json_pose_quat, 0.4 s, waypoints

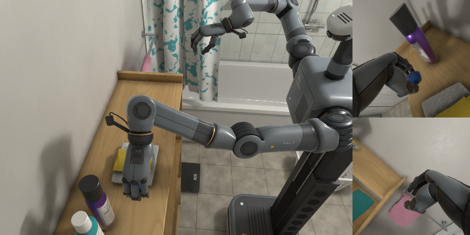R 532 -199 134, 41 8 -91, 89 16 42, 25, tips 17 26 124, 25 67 124, 6 68 124, -14 68 121. L 681 444 84, -2 0 -100, 2 -100 0, 32, tips 17 -23 124, 26 -71 124, 6 -72 124, -14 -65 121. Camera 534 798 724, 7 -70 -71, -100 -10 0
{"right": {"position": [0.532, -0.199, 0.134], "rotation": [0.134, 0.625, 0.751, 0.166], "gripper": 0.025, "thumb": [0.017, 0.026, 0.124], "index": [0.025, 0.067, 0.124], "middle": [0.006, 0.068, 0.124], "ring": [-0.014, 0.068, 0.121]}, "left": {"position": [0.681, 0.444, 0.084], "rotation": [0.002, -1.000, -0.009, 0.009], "gripper": 0.032, "thumb": [0.017, -0.023, 0.124], "index": [0.026, -0.071, 0.124], "middle": [0.006, -0.072, 0.124], "ring": [-0.014, -0.065, 0.121]}}

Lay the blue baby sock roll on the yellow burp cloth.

{"right": {"position": [0.532, -0.199, 0.135], "thumb": [0.016, 0.025, 0.124], "index": [0.026, 0.067, 0.124], "middle": [0.006, 0.067, 0.125], "ring": [-0.015, 0.068, 0.121]}, "left": {"position": [0.715, 0.357, 0.089], "rotation": [0.002, -1.000, -0.005, 0.006], "gripper": 0.017, "thumb": [0.018, -0.030, 0.122], "index": [0.026, -0.066, 0.124], "middle": [0.006, -0.069, 0.124], "ring": [-0.015, -0.066, 0.121]}}
